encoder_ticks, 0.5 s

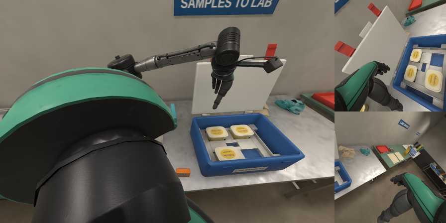R joints 122 31 -72 60 -102 101 -153, 547 -211 1502, 0 1 -100, 100 0 0, 96, tips 15 -12 123, 21 106 124, 4 106 125, -13 107 122, -28 104 102. L joints 61 77 -44 131 64 -99 73, 399 298 1198, -6 -3 -100, -89 -46 7, 96, tips 15 9 124, 21 -103 125, 4 -103 125, -12 -103 122, -28 -103 103. Torso joints 400. Base. Head 62 42. Camera 45 74 1465, 34 66 -67, 88 -47 -1
3439,2401,1231,2728,891,3193,308,96,15,-12,123,21,106,124,4,106,125,-13,107,122,-28,104,102,2742,2924,1548,3543,2772,921,2874,96,15,9,124,21,-103,125,4,-103,125,-12,-103,122,-28,-103,103,400,0,0,2048,2752,2525

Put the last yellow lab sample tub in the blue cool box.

3439,2400,1230,2728,890,3192,308,96,15,-12,123,21,106,124,4,106,125,-13,107,122,-28,104,102,2691,3254,1529,3555,2891,1157,2812,96,15,10,124,21,-103,125,4,-104,125,-12,-104,122,-28,-103,104,400,0,0,2048,2751,2525
